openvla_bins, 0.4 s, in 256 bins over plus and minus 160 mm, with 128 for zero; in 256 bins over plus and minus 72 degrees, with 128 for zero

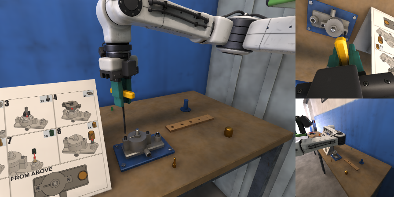R -72 5 419, 2 93 37, -61 30 -73, 20. Base. Camera 364, -2 -93 -37

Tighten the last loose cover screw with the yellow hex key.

128 132 130 128 105 119 0 128 128 128
